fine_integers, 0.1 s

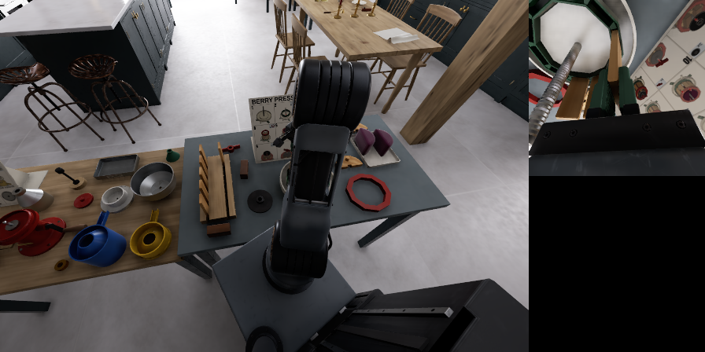R 371 -268 954, 0 0 -100, 97 25 0, 9. Base. Camera 0 127 1522, 48 -31 -82, -55 -84 0
37144,-26781,95414,-19230,-24831,45,936,0,0,0

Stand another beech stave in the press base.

37143,-26782,94808,-19229,-24826,44,36,0,-1,0
